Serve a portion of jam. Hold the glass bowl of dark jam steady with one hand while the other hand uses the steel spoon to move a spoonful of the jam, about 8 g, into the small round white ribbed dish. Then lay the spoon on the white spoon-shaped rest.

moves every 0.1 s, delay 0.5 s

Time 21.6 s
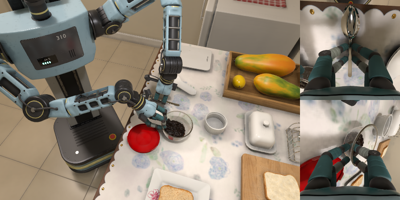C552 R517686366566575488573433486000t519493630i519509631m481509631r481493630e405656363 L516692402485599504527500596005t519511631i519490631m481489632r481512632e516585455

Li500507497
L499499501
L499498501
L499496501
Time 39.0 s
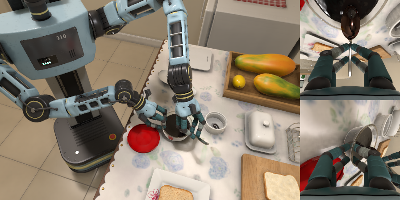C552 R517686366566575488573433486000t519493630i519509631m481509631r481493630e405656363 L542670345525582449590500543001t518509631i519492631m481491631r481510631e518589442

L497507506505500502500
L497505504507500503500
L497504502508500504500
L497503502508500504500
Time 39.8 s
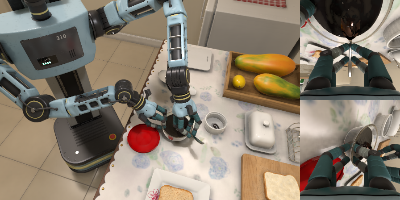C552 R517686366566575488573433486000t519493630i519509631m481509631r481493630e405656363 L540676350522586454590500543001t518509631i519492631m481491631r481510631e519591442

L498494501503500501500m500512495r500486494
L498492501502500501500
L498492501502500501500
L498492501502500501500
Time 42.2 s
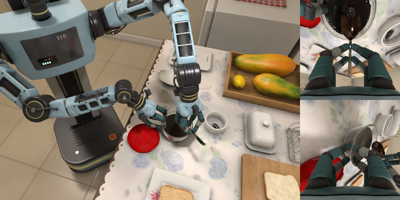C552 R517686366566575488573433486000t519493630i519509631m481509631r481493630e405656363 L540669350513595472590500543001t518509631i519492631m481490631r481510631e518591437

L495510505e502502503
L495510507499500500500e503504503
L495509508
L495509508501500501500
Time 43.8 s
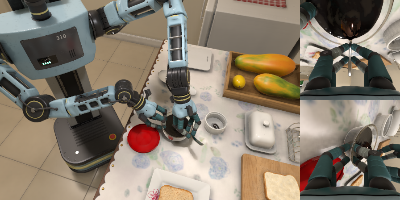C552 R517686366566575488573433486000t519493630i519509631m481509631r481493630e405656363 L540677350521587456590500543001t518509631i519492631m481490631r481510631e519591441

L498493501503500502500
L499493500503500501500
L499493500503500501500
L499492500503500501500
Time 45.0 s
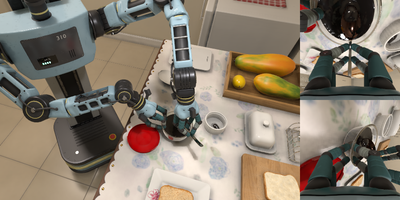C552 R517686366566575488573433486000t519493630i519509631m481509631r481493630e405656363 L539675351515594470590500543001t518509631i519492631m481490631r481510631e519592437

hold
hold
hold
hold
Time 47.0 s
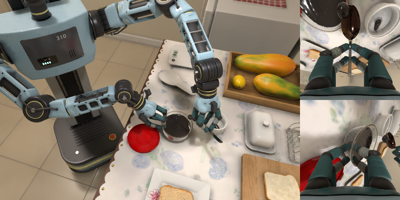C552 R517686366566575488573433486000t519493630i519509631m481509631r481493630e405656363 L554666351512594469593501538001t518509631i519492631m481490631r481510631e521596438

L494498522471501490500
L490499521470501490500
L488499520471500491500
L489500519472500492500
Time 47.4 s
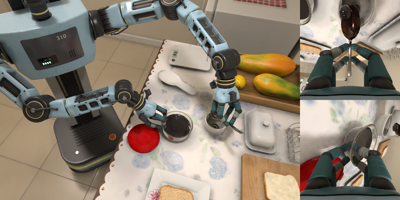C552 R517686366566575488573433486000t519493630i519509631m481509631r481493630e405656363 L573664355515587453595501531001t518509631i519492631m481490631r481510631e525603448

L491499516477500493500
L493503512483500495500i499511495m499513494r499487494e486534520
L495520507490500497500
L497536503
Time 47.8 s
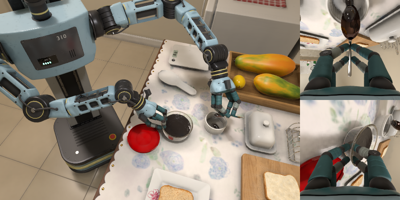C552 R517686366566575488573433486000t519493630i519509631m481509631r481493630e405656363 L576663362523566429595500530002t518509631i519491631m481490631r481510631e525616470

L498534501498500499500
L499517500
L499484498
L500462496
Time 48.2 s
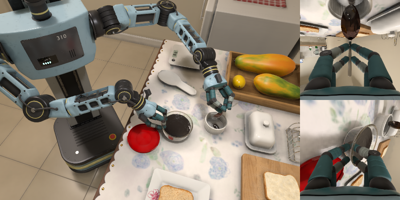C552 R517686366566575488573433486000t519493630i519509631m481509631r481493630e405656363 L573662368528538412595500530002t518509631i519491631m481490631r481510631e520634483

L501458492504500501500t501494498i499509496m499511495r499489495
L500469489509500503500t501496498i499508497m499509496r499490496
L501480485515500505500i499508497m499509496r499490496
L503485483519500506500i499508497m499509496r499490496
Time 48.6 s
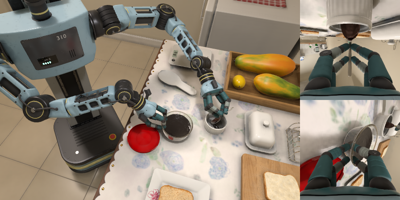C552 R517686366566575488573433486000t519493630i519509631m481509631r481493630e405656363 L573671368529534410595500530001t518509631i519492631m481490631r481510631e519638483

L504486483519500506500i499508497m499510496r499490496
L503488486516500505500t500494498i499510496m499511495r499489495
L501491492510500503500i499511495m499513494r499487494
Li499510496m499511495r499488495
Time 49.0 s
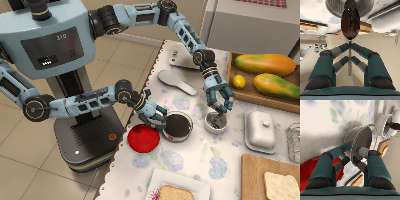C552 R517686366566575488573433486000t519493630i519509631m481509631r481493630e405656363 L574662367528536411595500530002t519509631i519491631m481490631r481510631e521631481

Lt500496499i499508497m499509496r499490496
Li499508497m499509496r499490496
L498499500m499509496r499490496
Lt500495498
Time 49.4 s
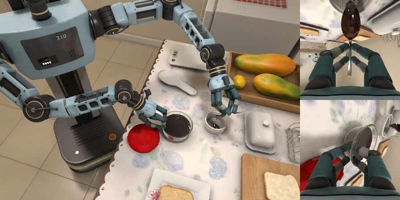C552 R517686366566575488573433486000t519493630i519509631m481509631r481493630e405656363 L575658361524556421595501530002t519509630i519491631m481490631r481510631e525617471

hold
hold
hold
hold
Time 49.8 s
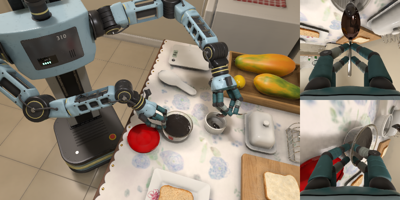C552 R517686366566575488573433486000t519493630i519509631m481509631r481493630e405656363 L575657360524560423595500530002t519509631i519491631m481490631r481510631e525614469

hold
hold
hold
hold
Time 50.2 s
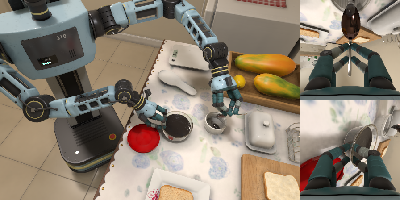C552 R517686366566575488573433486000t519493630i519509631m481509631r481493630e405656363 L575657360524560423595500530002t519509631i519491631m481490631r481510631e525614469

hold
hold
hold
hold
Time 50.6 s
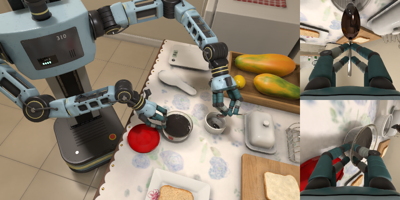C552 R517686366566575488573433486000t519493630i519509631m481509631r481493630e405656363 L575657360524560423595500530002t519509631i519491631m481490631r481510631e525614469

L497501506497500498500
L495505511492500497500
L493509518485500495500
L491512522480500494500
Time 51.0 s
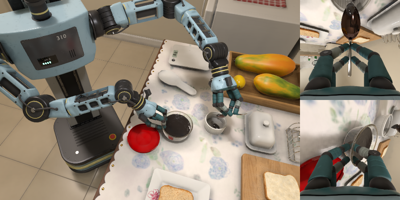C552 R517686366566575488573433486000t519493630i519509631m481509631r481493630e405656363 L575657360524560423595500530002t519509631i519491631m481490631r481510631e525614469

L490512522481500494500i500509496
L491513519484500495500t500494497i500510495m500511495r500489495
L493526511490500496500t500493497i500512494m500512495r500488494
L496539504t500495498i500508496m500509496r500491496
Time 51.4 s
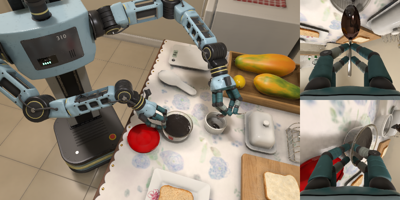C552 R517686366566575488573433486000t519493630i519509631m481509631r481493630e405656363 L575657360524558423595500530002t519509631i519491631m481490631r481510631e525617471

L498535501
L499517500i500509496r500490496
L499485499t500494498i500511496m500511496r500489496
L500462496501500501500t500495498i500509496m500510496r500490496
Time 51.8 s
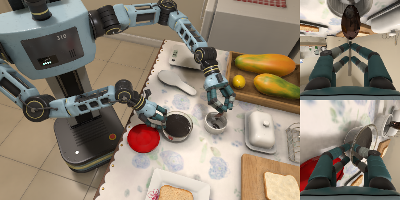C552 R517686366565575488573433486000t519493630i519509631m481509631r481493630e405656363 L574661367527541413595500530002t519509631i519491631m481490631r481510631e520633482

L500460492504500502500m500509496r500491496
L500472488510500504500
L502485483519500506500
L504490479527500508500
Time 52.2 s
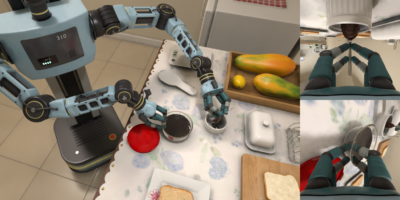C552 R517686366566575488573433486000t519493630i519509631m481509631r481493630e405656363 L573671368528534410595500530002t519509631i519491631m481490631r481510631e519638483

L502493478532499510500i500510496m500510496r500489496
L495495481535498511500t500494497i500511495m500511495r500488495
L482500490535497512500t500493497i500512494m500512495r500487494
L469504499535496512500
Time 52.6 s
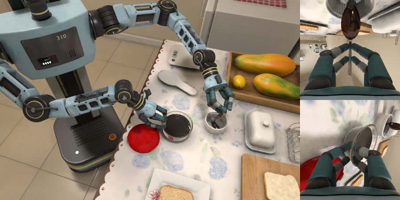C552 R517686366566575488573433486000t519493630i519509631m481509631r481493630e405656363 L573662366528538412595500530002t519509631i519492631m481490631r481510631e521631481

L460509507535495512500
L457511511534495512500e491475460
L462511512529495510500
L471508509522496508500
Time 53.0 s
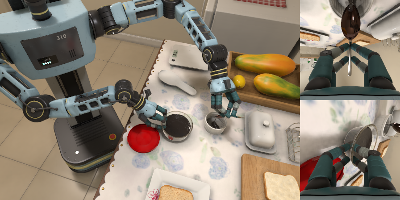C552 R517686366566575488573433486000t519493630i519509631m481509631r481493630e405656363 L575661360522567429595501530002t519509631i519492631m481490631r481510631e526611465

L482505506513498505500
hold
L495500502t500494498i500510496m500507497r500494498
Lt500495498i500508496m500505497r500495498
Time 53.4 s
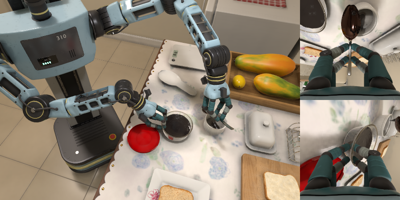C552 R517686366566575488573433486000t519493630i519509631m481509631r481493630e405656363 L564664361514591461594501535001t519509630i519492631m481490631r481510631e524599450

L498499501
Lt500496499i500506498m500503499r500497499
Lt500497499i500505498m500502499r500498499
hold
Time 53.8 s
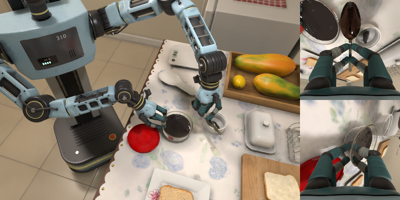C552 R517686366566575488573433486000t519493630i519509631m481509631r481493630e405656363 L557666363509598480592500538001t519509631i519492631m481494630r481506629e522596444

Lm500503499
hold
hold
hold
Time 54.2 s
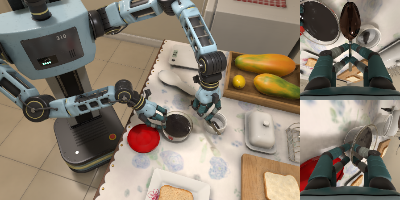C552 R517686366566575488573433486000t519493630i519509631m481509631r481493630e405656363 L556667364508598480592500538002t519509631i519491631m481494630r481506629e522596443

hold
hold
hold
hold
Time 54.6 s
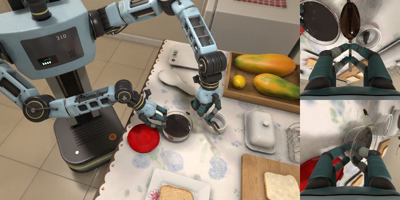C552 R517686366566575488573433486000t519493630i519509631m481509631r481493630e405656363 L556667364508598480592500538003t519509631i519491631m481493630r481506630e522596443

Rt500512494i500480489m500480489r500518490 L497500505501499500500
Rt500505497i500491496m500491496r500508496 L496501510501498500500
Rt500499500i500501500m500501500r500499500 L494502519501496501500
Rt500497500i500503500m500503500r500497500 L491503527501494501500
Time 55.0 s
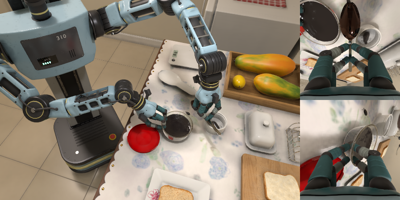C552 R517686366566575488573433486000t519493630i519509631m481509631r481493630e405656363 L556667364508598480592500538003t519509631i519491631m481493630r481506630e522596443

Rt500496500i500505500m500505500r500496500 L488504537502492501500
Rt500487500i500512499m500512499r500487500 L486506544503491501500i501507497r500497499
Rt500487501i500511500m500511500r500486501 L485507548503490502500t499496498i501508497m500505498r500496499e501512544
Rt500491501i500507500m500507500r500491501 L485508550504489502500t499495498i501509496m500506498r500495498e501520547
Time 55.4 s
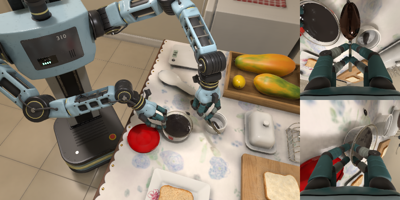C552 R517686366566575488573433486000t519493630i519509631m481509631r481493630e405656363 L556667364508598481592500539003t519509631i519491631m481493630r481506630e522596444

R498495501 L484508550504489502500t500494497i501510495m500507497r500493497e500527548
R496491501 L484509550504489502500t500493497i501511495m500508496r500492496e497531548
R493483501 L483510548504490502500i501512495m500509496r500491496e493524542
R490478502 L483512547504491503500t500493497i501512495e487501533
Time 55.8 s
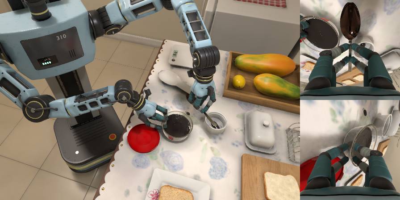C552 R517686366566574488573433486011t519487630i519514631m481515631r481487630e405656363 L553668375509598483589500546002t519509631i519491631m481493630r481506630e522596455

R488473502 L483513547504492503500i501512495e481479527
R485471501 L484513549504492503500i501512495
R476472499 L486514550504492503500
R466474498 L487513548504492503500
